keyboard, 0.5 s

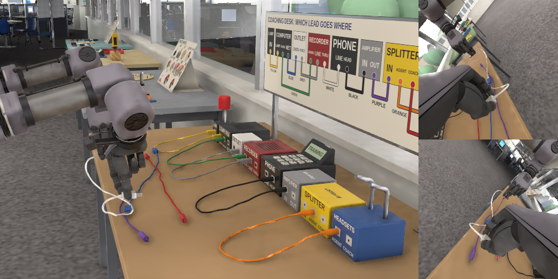R -172 379 1009, 13 99 6, -41 0 91, 10, tips 15 36 124, 22 61 125, 5 60 125, -12 43 56, -28 40 51. L -273 379 1291, 14 99 5, -32 0 95, 10, tips 15 -34 124, 21 -59 125, 5 -58 125, -12 -43 55, -28 -40 51. Base. Camera 1291, 0 26 97, 100 0 0

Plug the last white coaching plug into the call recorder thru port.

R> x10 thumb 2 0 1 L> x10 B 64 5 -1.0
